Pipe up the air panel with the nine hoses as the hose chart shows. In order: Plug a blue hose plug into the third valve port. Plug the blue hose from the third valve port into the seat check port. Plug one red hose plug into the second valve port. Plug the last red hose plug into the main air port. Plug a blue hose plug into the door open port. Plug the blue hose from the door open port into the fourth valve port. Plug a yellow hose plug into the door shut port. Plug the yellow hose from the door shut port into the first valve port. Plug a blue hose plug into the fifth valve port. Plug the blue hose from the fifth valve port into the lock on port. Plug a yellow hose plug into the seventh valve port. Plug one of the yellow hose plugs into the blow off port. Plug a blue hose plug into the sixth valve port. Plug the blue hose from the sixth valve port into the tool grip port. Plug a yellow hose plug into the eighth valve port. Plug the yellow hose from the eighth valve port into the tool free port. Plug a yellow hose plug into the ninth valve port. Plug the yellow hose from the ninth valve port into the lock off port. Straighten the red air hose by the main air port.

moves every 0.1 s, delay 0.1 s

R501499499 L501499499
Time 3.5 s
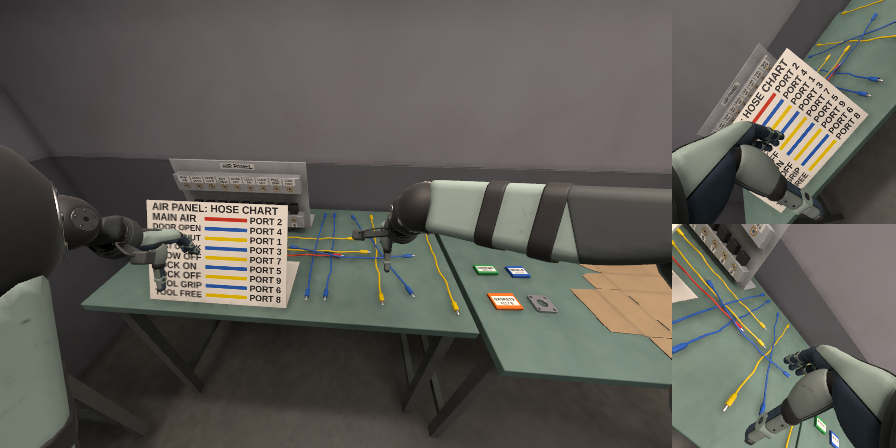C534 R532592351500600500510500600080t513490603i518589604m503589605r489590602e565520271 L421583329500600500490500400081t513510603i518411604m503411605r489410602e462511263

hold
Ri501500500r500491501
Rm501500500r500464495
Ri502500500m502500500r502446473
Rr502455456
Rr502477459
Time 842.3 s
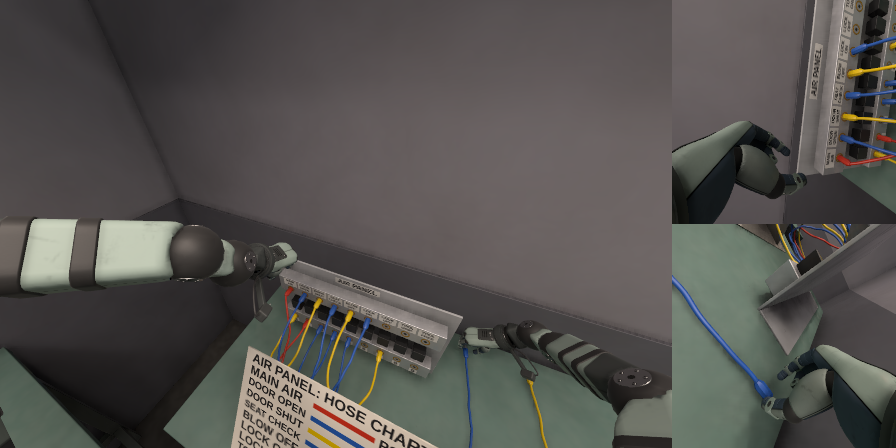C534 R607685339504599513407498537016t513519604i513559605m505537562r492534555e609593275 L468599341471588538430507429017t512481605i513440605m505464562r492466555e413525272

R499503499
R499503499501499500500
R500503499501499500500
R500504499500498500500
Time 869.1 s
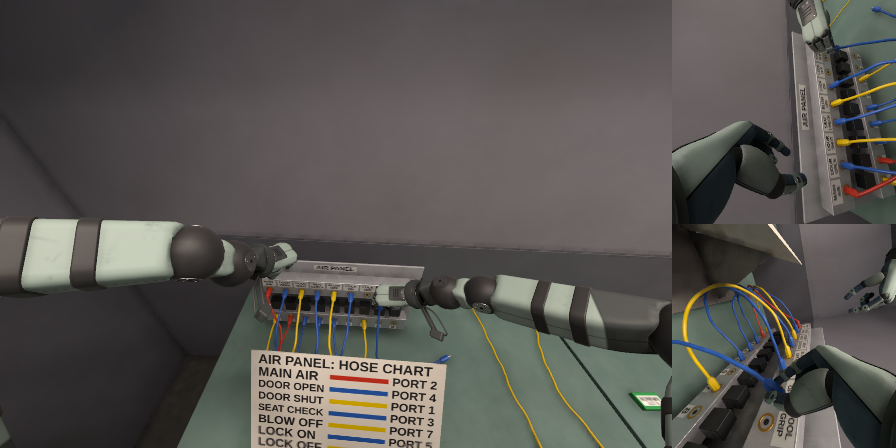C534 R532636345490589545401486506004t513526605i514549606m505537556r492535550e603560279 L468599341471588538430507429017t512481605i513440605m505464562r492466555e413525272

R494522500497499500500
R495522500497500501500
R495523499497500501500
R496523499497499500500
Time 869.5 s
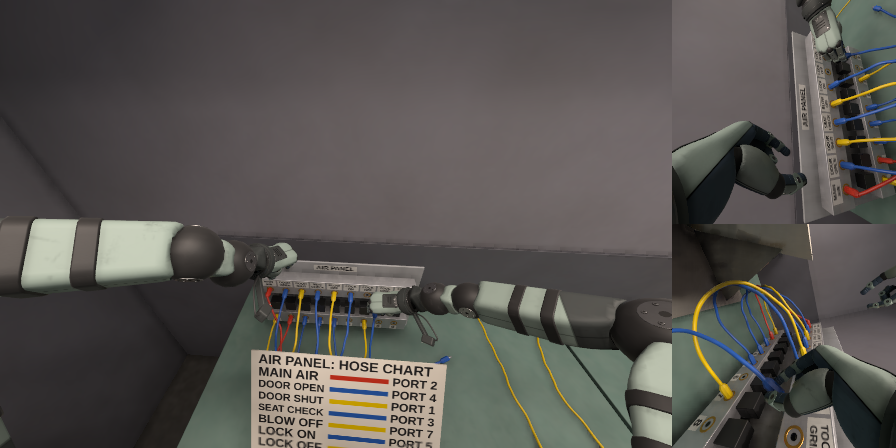C534 R529645345490591540401486506004t513526605i514549606m505537556r492535550e600565284 L469599341471588538430508429017t512481605i513440605m505464562r492466555e413525272

R497520500497499500500e493516508
R498516500497500500500
R498512499498500500500
R499508498
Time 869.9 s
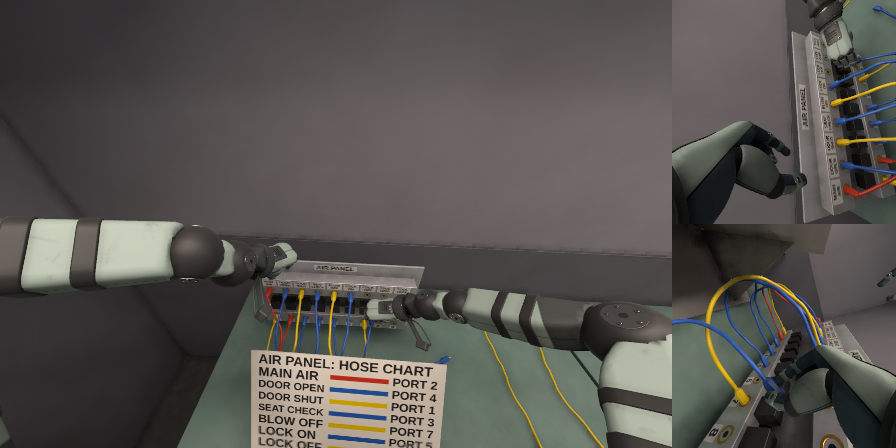C534 R528655345489593536401486506004t513526605i514549606m505537556r492535550e597571287 L469599341471588538430508429017t512481605i513440605m505464562r492466555e413525272

R500504498
R500501499
hold
hold
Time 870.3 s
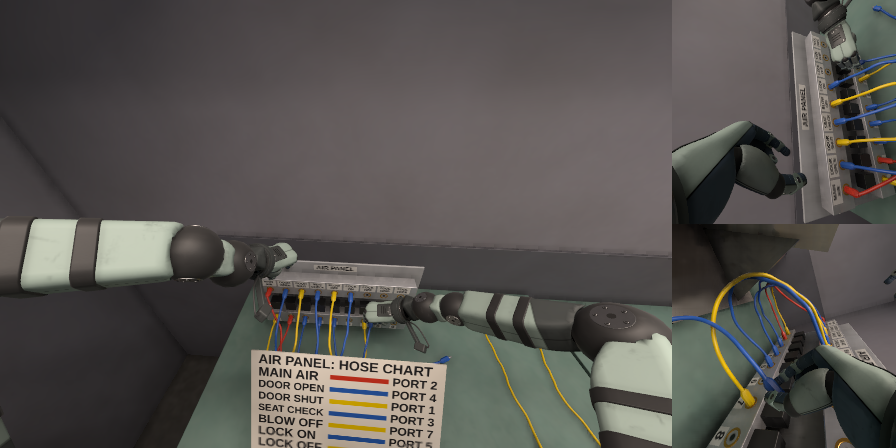C534 R528657345489593535401486506004t513526605i514549606m505537556r492535550e596573287 L469599341471588538430508429017t512481605i513440605m505464562r492466555e413525272

hold
hold
R501499499
R501500499
R501500499
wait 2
R499500499
R498502499499500500500
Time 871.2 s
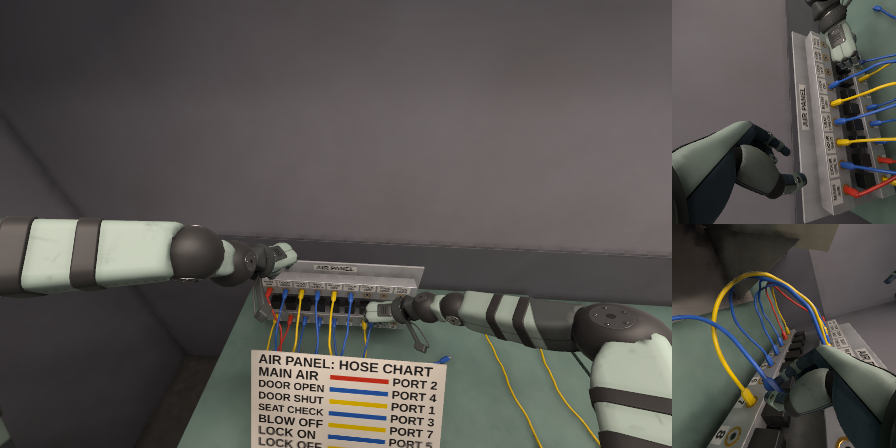C534 R528657345489593535401486506004t513526605i514549606m505537556r492535550e596573287 L469599341471588538430508429017t512481605i513440605m505464562r492466555e413525272

R497504499
R496505499499500500500
R494506499
R493507499499500500500
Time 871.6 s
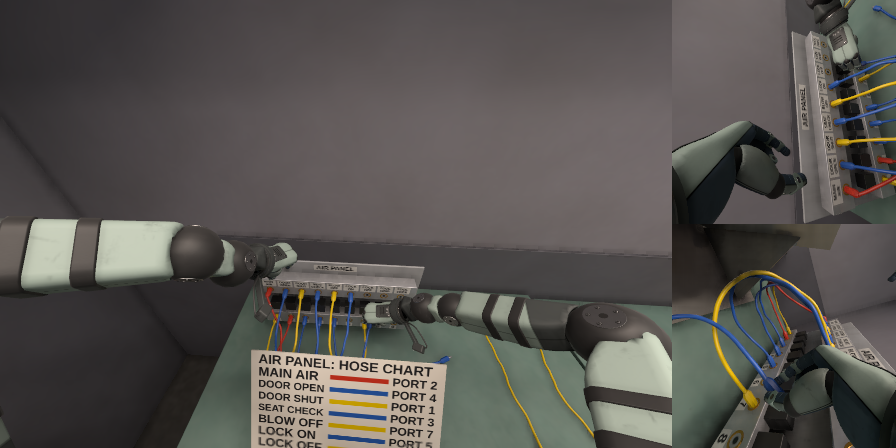C534 R526659345489593534401486506004t513526605i514549606m505537556r492535550e594575289 L469599341471588538430508429017t512481605i513440605m505464562r492466555e413525272

R493508499
R492508500499500500500
R492507500499501500500
R492506500499501501500
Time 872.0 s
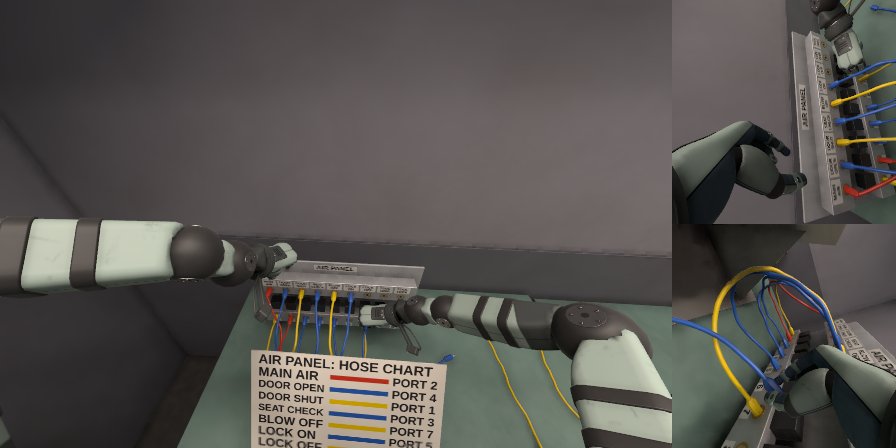C534 R524663345489594533401486506004t513526605i514549606m505537556r492535550e592577290 L469599341471588538430508429017t512481605i513440605m505464562r492466555e413525272

R492507499499500501500
R492507500499500500500
R492506500499500500500
R491506500499499500500
